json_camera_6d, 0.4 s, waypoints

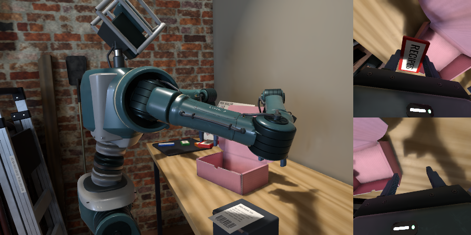R 322 143 800, 4 99 14, 58 9 -81, 72. L 142 111 1049, 3 99 14, 82 5 -57, 57. Base. Camera 404, -4 -99 -14
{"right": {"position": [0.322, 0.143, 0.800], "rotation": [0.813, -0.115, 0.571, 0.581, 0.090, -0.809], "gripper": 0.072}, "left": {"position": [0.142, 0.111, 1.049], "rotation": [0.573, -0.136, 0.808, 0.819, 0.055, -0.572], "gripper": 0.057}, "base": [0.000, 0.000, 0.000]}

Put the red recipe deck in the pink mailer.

{"right": {"position": [0.323, 0.143, 0.800], "rotation": [0.813, -0.115, 0.571, 0.581, 0.091, -0.809], "gripper": 0.072}, "left": {"position": [0.196, 0.172, 1.007], "rotation": [0.808, -0.120, 0.577, 0.587, 0.091, -0.804], "gripper": 0.047}, "base": [0.000, 0.000, 0.000]}
